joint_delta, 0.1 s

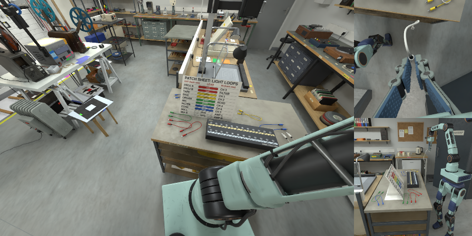R joints 97 22 3 76 2 83 -94, 7 -516 1259, 5 0 -100, 1 -100 0, 10. Torso joints 454. Base. Camera -4 123 1587, 64 -10 -76, -16 -99 0

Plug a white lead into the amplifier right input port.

R528471484601575417568490 B500500500
